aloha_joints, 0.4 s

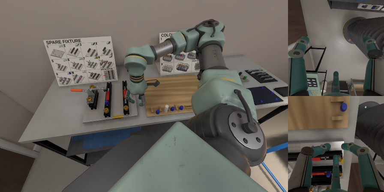R joints 107 60 -112 132 -117 94 109, 366 -273 103, 0 0 -100, -39 92 0, 34, tips 0 -25 146, 21 12 147, -22 12 146. L joints -3 128 24 125 -79 100 -79, 307 333 323, 0 0 -100, 0 -100 0, 142, tips 0 82 147, 71 -41 147, -71 -41 147. Torso joints 380. Base. Head -43 49. Camera 82 -53 552, 48 -45 -75, -68 -74 0
[-0.045, 2.226, 0.410, 2.178, -1.382, 1.738, -1.386, 1.00, 0.000, 0.082, 0.147, 0.071, -0.041, 0.147, -0.071, -0.041, 0.147, 1.861, 1.054, -1.953, 2.303, -2.049, 1.644, 1.897, 0.24, 0.000, -0.025, 0.146, 0.021, 0.012, 0.147, -0.022, 0.012, 0.146, 0.380, 0.000, 0.000, 0.000, -0.744, 0.851]

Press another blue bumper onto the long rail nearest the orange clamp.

[-0.049, 2.227, 0.411, 2.176, -1.383, 1.737, -1.387, 1.00, 0.000, 0.082, 0.147, 0.071, -0.041, 0.147, -0.071, -0.041, 0.147, 1.906, 1.326, -2.070, 2.476, -2.166, 1.680, 1.482, 0.24, 0.000, -0.024, 0.147, 0.021, 0.012, 0.146, -0.022, 0.013, 0.146, 0.380, 0.000, 0.000, 0.000, -0.744, 0.851]
